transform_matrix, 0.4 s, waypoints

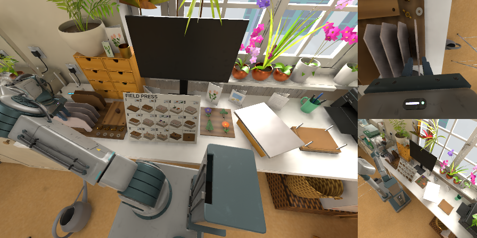R 649 -297 155, 0 0 -100, -8 100 0, 24. Base. Head -80 53. Camera -63 77 774, 10 -60 -80, -99 -17 0
matrix: -0.996 -0.084 0.000 0.649 -0.084 0.996 0.002 -0.297 0.000 0.002 -1.000 0.155; gripper: 0.024
base: 0.000 0.000 0.000
head: -1.400 0.919

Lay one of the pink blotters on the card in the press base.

matrix: -0.997 -0.079 0.001 0.649 -0.079 0.997 0.001 -0.296 -0.001 0.001 -1.000 0.151
